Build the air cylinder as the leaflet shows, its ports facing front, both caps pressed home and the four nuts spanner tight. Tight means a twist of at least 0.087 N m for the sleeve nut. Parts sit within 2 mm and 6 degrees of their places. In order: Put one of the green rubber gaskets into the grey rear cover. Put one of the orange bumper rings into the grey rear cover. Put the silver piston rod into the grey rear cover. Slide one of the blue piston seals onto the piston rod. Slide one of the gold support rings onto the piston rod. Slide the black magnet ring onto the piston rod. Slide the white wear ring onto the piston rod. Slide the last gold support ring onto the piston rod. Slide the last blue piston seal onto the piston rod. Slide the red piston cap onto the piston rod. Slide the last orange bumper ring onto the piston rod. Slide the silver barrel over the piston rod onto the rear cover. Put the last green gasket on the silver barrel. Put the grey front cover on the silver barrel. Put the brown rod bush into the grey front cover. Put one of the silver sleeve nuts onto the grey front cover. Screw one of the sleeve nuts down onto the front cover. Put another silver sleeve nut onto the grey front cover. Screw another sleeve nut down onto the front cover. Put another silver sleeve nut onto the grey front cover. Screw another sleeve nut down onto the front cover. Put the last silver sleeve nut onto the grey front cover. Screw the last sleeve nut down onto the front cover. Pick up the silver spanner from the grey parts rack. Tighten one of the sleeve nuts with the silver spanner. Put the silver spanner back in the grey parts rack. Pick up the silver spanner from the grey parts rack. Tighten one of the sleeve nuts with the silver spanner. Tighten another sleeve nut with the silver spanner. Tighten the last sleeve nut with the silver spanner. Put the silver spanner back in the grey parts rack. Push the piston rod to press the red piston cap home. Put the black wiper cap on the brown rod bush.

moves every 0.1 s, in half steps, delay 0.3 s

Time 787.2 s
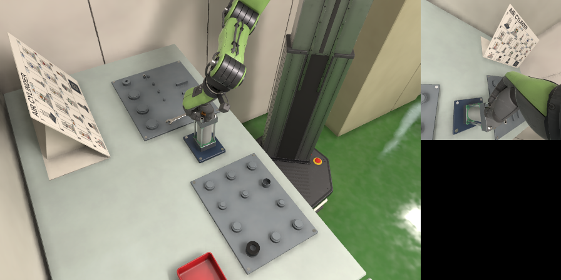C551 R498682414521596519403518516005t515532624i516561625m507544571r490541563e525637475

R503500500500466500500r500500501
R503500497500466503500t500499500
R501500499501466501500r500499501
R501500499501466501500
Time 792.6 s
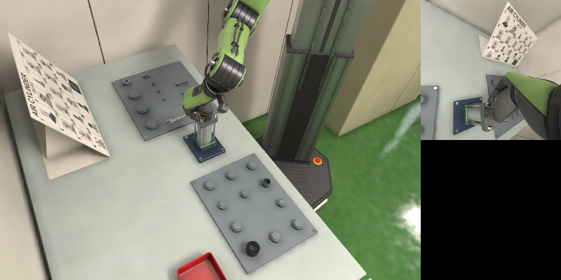C551 R498682414522596519404518520007t515531624i516562625m507543571r490541563e525637474

R501498499500466500500m500500502
R504500498500466500500r500500501
R504500498500466500500
R503500500500466503500
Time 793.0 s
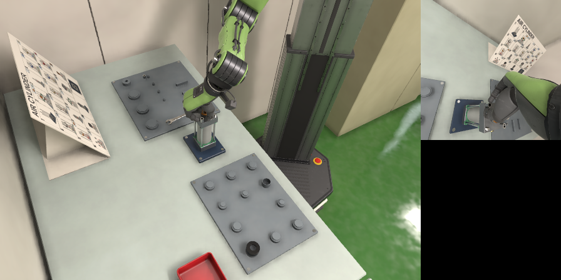C551 R498682414518596522402518502007t515531624i515563625m507543573r490540565e525637477

R501500499501466501500
R501500499503466503500
R503500497503466503500
R504500498502468504500
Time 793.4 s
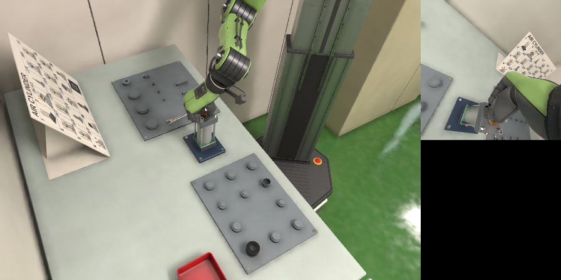C551 R498682414511596526404517477008t515530624i515563625m507543574r490540566e524638482

R506502500502468504500t500502500i500499500
R503500500503472503500t500504499i500497499
R503502500503478503500t500501500i500499500
R501502499501488501500t500503499i500498499
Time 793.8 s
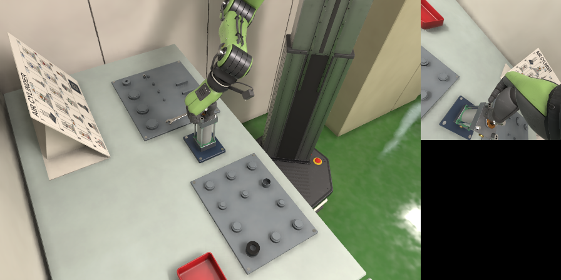C551 R498682414501595530413516453008t515530624i515563625m507543574r490540566e524638486

Rt501507498i501494498m499500498r500500498
Rt501512497i502489497m500500497r500500497
Rm500500497r500500497
Ri501492498m500500497r500500497
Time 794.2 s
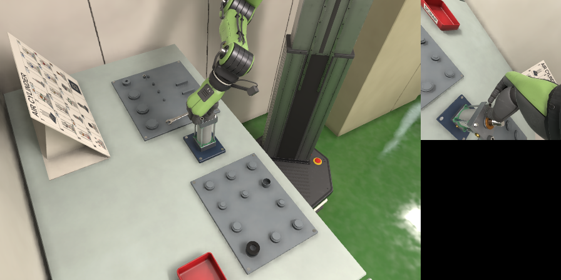C551 R498682414495595531420515442003t515534624i516561624m507543574r490540566e524638488

Rt501510497i501491497m500500497r500500497
R500500500500506500500m500500497r500500497
R500500500499514499500m500500497r500501497
R500500500497522497500
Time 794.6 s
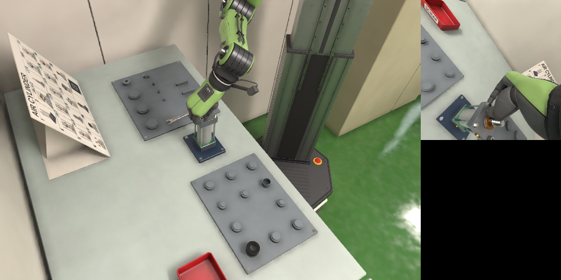C551 R498682414495595531420515442000t516537624i516558624m506543570r490540562e524638488

R499500501497528497500i501490497m500500497r500501498
R499500501498532496500
R499500501498534496500m500501497r500501498
R499500501497534497500
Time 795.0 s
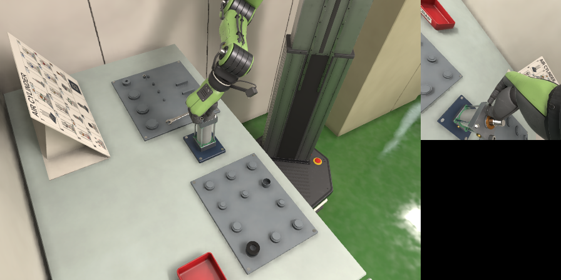C551 R498682414500595530414516451000t516537624i516558624m506543567r490541558e524638486

R499500501497534497500
R499500501499534499500
R499500501499534499500
R499500501500534500500
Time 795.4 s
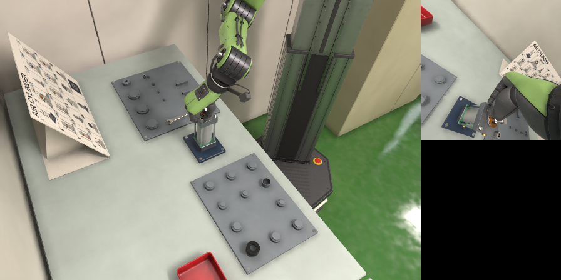C551 R498682414509596527406517470000t516537624i516558625m506544563r490542556e524638483

R499500501500534500500
R499500501500534500500
R501502501500534500500t500509497m500501499r500501500
R501502501503528500500
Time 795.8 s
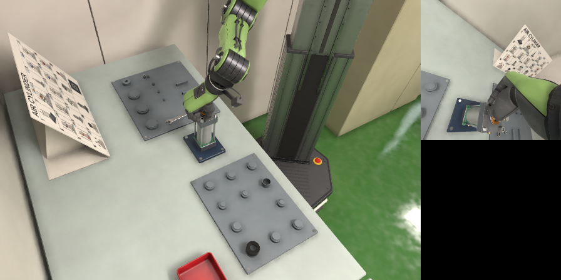C551 R498682414517596522402518497000t516537624i516558624m507544563r490542556e525637478

R500500500503522500500t501507498i501494498
R500502500501514501500t500501500i500498500m500499502r500499501
Rt500497500i500502500
Rt500495500i499504500m500499502r500499502
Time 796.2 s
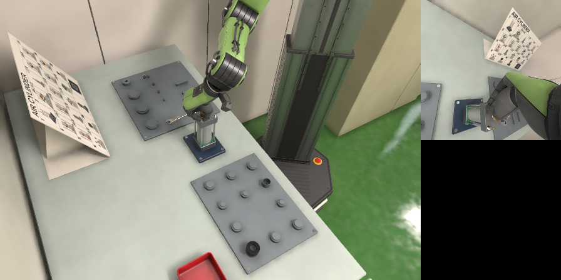C551 R498682414522596519403518519000t515540623i516555624m507545562r490543556e525637473

Rt500495500i499504500m500499502r500499502
Rt500496501i499503501m500499504r500499503
Rt500497501i499503501m499499505r500499505
R503500500500494500500t500497501m499500505
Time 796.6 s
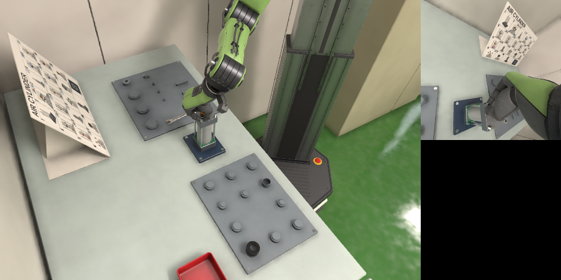C551 R498682414522596518404518523001t515536623i516558624m507544565r490542558e525637473

R501500499499484499500i499502500m499500504r500500504
R500500500499476499500i500501500r500500502
R500500500499470499500i500501500
R501498499500466500500t500499500m500500501r500500501
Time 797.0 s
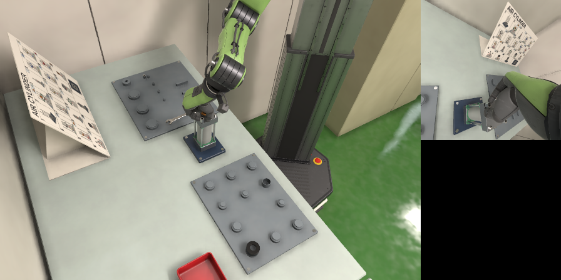C551 R498682414522596519404518520006t515532624i515562625m506543571r490541563e525637474

R503498497500466500500i500501500m500500502r500500502
R503500497500466500500
R501500499501466501500
R503500500501466501500
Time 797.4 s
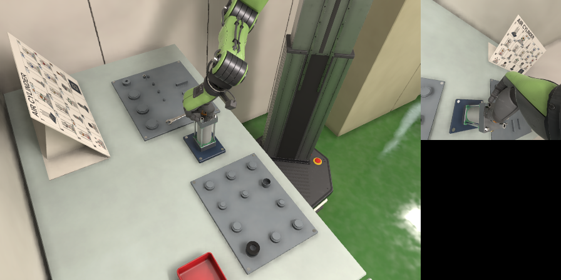C551 R498682414517596523402518498007t515531624i515563625m506543573r490541565e524637478

R504500498500466503500
R504500498500466503500
R503500500503466503500
R501500499503468503500
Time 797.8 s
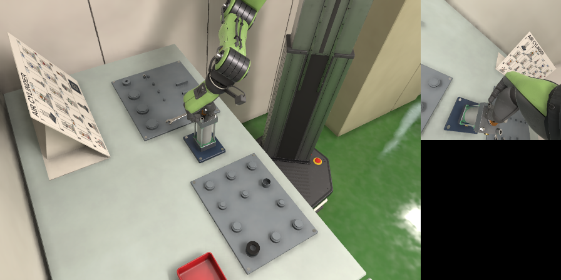C551 R498682414510596527405518474008t515530624i515563625m506543574r490541566e524638482

R503500497503468503500t500502500
R504500498503472503500t501503499i500499500
R503502500503478503500t500501500i499500500
R501502501501488501500t500502500i500499500
